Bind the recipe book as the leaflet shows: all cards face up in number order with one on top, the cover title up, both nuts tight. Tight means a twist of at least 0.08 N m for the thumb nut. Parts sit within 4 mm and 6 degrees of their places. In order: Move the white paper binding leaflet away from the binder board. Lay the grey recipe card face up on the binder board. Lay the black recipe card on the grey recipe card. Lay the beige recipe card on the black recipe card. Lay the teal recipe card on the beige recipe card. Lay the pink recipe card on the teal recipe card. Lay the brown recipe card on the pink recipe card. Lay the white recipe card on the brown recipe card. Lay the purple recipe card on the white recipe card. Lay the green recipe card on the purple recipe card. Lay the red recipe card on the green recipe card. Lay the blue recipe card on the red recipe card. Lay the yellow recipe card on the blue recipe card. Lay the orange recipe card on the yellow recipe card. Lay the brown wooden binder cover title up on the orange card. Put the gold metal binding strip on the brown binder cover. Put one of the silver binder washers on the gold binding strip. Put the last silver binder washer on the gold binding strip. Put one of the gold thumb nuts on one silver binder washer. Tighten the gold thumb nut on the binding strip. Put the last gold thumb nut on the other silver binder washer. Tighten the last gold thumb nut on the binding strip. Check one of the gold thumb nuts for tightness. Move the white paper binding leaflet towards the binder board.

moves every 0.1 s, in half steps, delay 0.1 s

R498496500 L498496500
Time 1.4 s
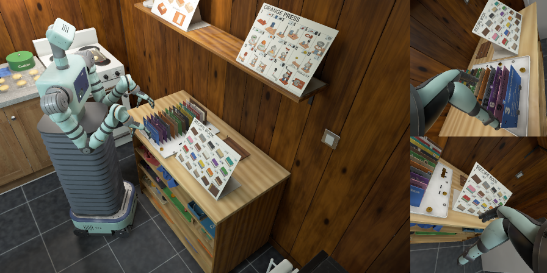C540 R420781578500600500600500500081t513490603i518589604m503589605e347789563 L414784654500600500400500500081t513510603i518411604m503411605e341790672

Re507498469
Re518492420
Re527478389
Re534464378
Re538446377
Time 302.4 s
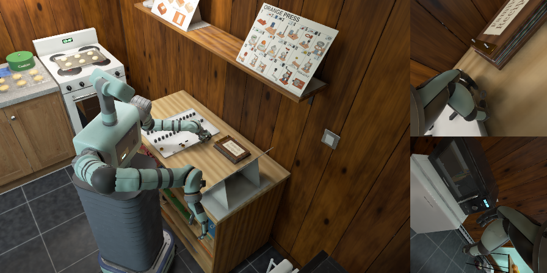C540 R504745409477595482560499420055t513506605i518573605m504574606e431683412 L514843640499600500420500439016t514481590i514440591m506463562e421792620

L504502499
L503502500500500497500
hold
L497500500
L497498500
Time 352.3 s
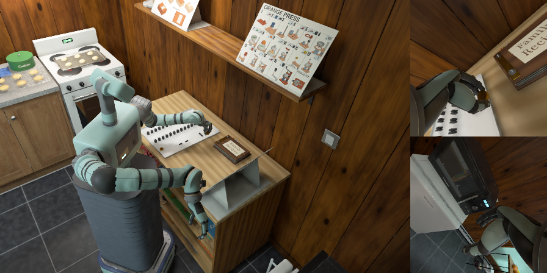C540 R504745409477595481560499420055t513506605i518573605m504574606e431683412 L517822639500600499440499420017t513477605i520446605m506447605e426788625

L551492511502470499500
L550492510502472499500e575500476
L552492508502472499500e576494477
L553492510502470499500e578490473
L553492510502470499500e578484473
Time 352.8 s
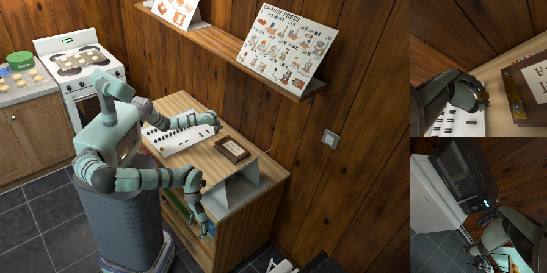C540 R504745409477595481560499420055t513506605i518573605m504574606e430683412 L532820642500600500465500406017t514477605i520446605m506447605e447790618

L552492506502474499500
L548494501502478499500
L540498497502482499500
L535500496502486499500
L528502494502490499500
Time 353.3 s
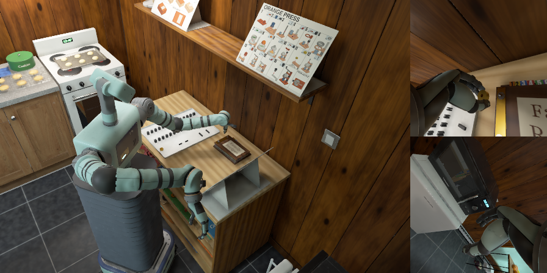C540 R504745409477595481560499420055t513506605i518573605m504574606e430683412 L546820643500600500486500401017t514477605i520446605m506447605e466784611

L520502493502494499500
L511502494
L505502496500498500500
L500500497
hold
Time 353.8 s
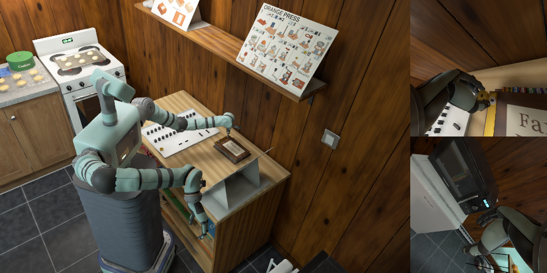C540 R504745409477595482560499420055t513506605i518573605m504574606e430683412 L550822642500600500491500400017t514477605i520446605m506447605e473781608

hold
Lt500489497
hold
hold
L497500500499500498500t501487496m499506497
L496508501i499506498
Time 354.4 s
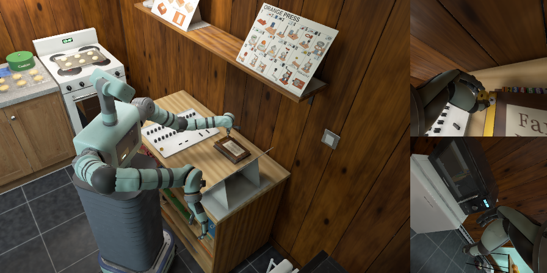C540 R504745409477595482560499420055t513506605i518573605m504574606e430683412 L550822642500600500491500400017t513476605i520446605m506447605e473781607

L496514501t501487496
L494516499
L494514499m500506498
L497510500
L497506500499500498500
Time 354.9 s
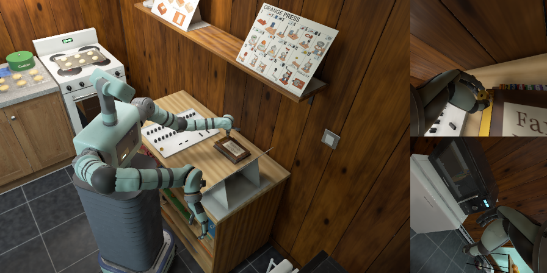C540 R504745409477595482560499420055t513506605i518573605m504574606e430683412 L550826642500600500491500400017t513476604i520446605m505448605e473781608

L497502500
L497500500
hold
hold
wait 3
L498496501500550500500t501483494i498508498m500508497
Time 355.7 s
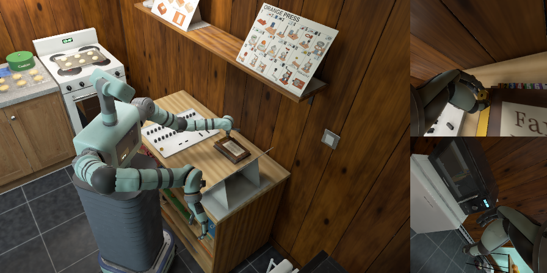C540 R504745409477595482560499420055t513506605i518573605m504574606e430683412 L550828642501600499491499400017t513476604i521446605m505448605e472781608

L498498501502590499500t501486496i498506499m500506498e429504575
L497498500502564499500t500495499i500502500m500502500
L497496500499524498500t500501500i501499500m500499500
Li501499500m500498500
L499498498t499502500i500498500m500497500
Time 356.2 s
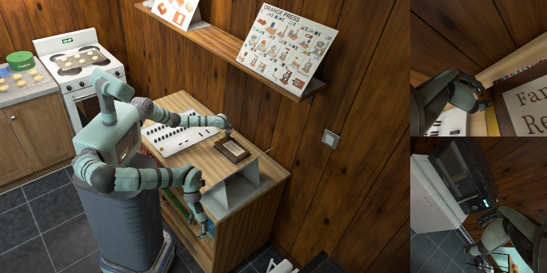C540 R503745409477596481560499420055t513506605i518573605m504574606e430683412 L550828643501600500449500414018t514477605i521445605m505448606e462782618

Lt500502500i500497500m500497500
Lt500505500i500495500m500493500
L496494498500500500500t500504500i500497500
Li499498500
L497496500t499501500
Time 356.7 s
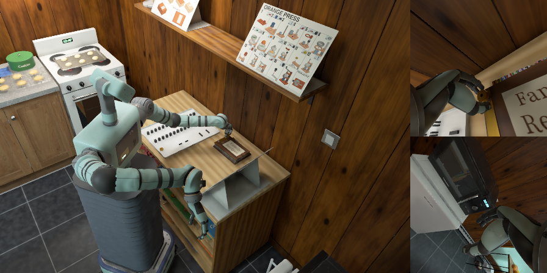C540 R503745409477595482560499420055t513506605i518573605m504574606e430683412 L550828642501600500449500414029t513482604i521440605m505440605e462782618

hold
L502494503i500499500
L504492509
L497494515501494502500
L487496520500488500500t500499500
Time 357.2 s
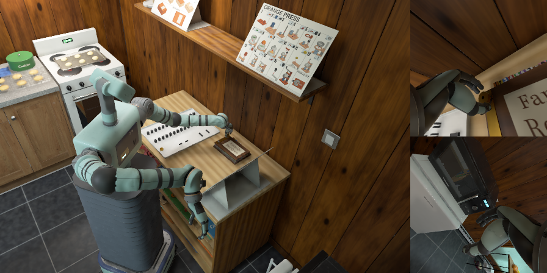C540 R504745409477595482560499420055t513506605i518573605m504574606e430683412 L550828644501600500450500414032t512483605i520439605m505439605e463781618

L489496521500486500500
L495496524500486500500
L505496524500486500500t500495500
L512496519502486499500
L518496511502484499500t503494499
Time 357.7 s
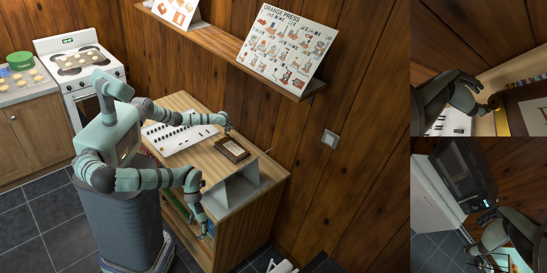C540 R503745409477596482560499420055t513506605i518573605m504574606e430683412 L549828650500600499460499408033t511485605i520439605m505439605e465780618

L520498503500484500500
L520496493500486500500t505498500
L517496482500486500500
L509496476502486499500t504503501
L501496474502486499500
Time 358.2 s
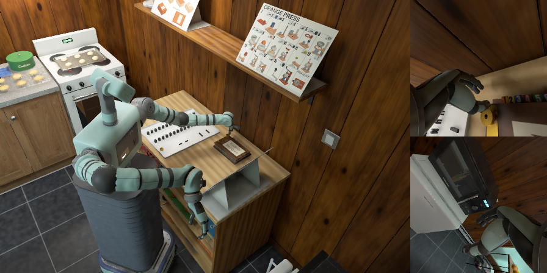C540 R504745409477595481560499420055t513506605i518573605m504574606e430683412 L555828649500600499475499403026t514478604i520439605m505439605e474776613

L491496474500486500500t501505500
L483496478500486500500t499504500
L476496485500486500500t498502500
L471498492500486500500t497502500
L471498502t496500500
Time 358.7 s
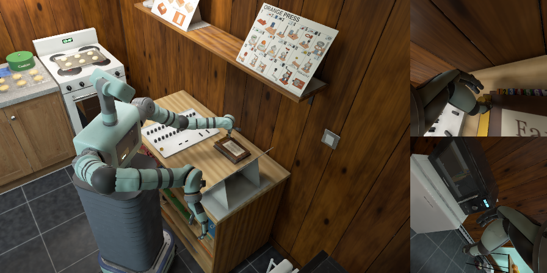C540 R504745409477595482560499420055t513506605i518573605m504574606e430683412 L552828644501600500488500401031t516483604i520439605m505439605e474779609

L473496511
L479496519t495498500
L488496524t497496500
L499498526t498495500
L508498524t501495500
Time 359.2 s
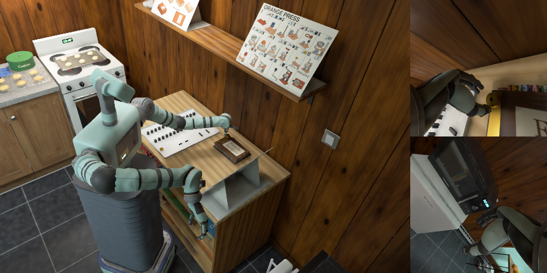C540 R503745409477596482560499420055t513506605i518573605m504574606e430683412 L547828648501600500490500400032t510484605i520439605m505439605e470781611

L517496515t502496500
L523496507
L526496498t505499500
L523496487t506501500
L516496478t506503500
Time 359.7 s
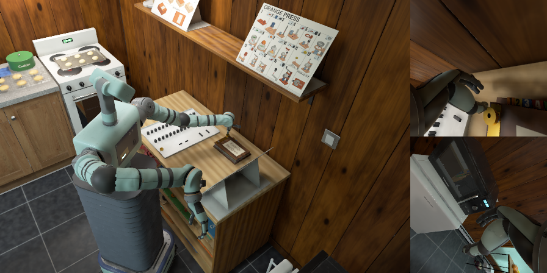C540 R504745409477595481560499420055t513506605i518573605m504574606e430683412 L552828651500600500490500400025t510477604i520439605m505439605e476775611

L507496472t505505501
L497496470t502507501
L485496474t500507501
L478496481t499505500
L473498491t498502500e478518507
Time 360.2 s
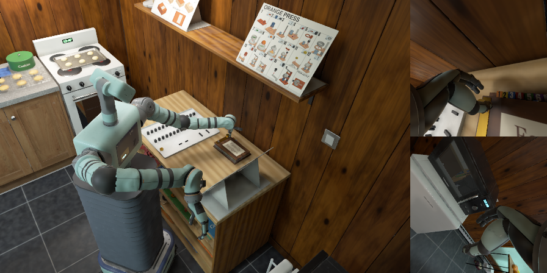C540 R504745408477595482560499420055t513506605i518573605m504574606e430683412 L553828645501600500490500400031t516482605i520439605m505439605e477777608

L473496501t497501500e478514511
L474496509t497499500e481510512
L481496517t497497500
L488498524
L499498526t499495499
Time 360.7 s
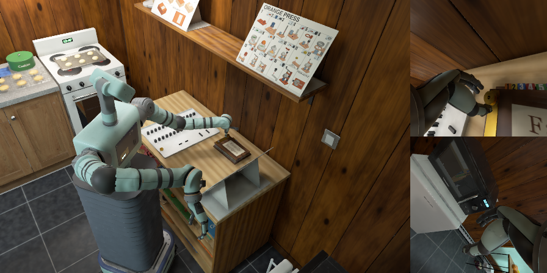C540 R503745409477596482560499420055t513506605i518573605m504574606e430683412 L547828647501600500490500400034t512485605i520439605m505439605e470781611

L508496524t501495499
L518496517
L523496507t504496500
L525496496
L523496487t505500501
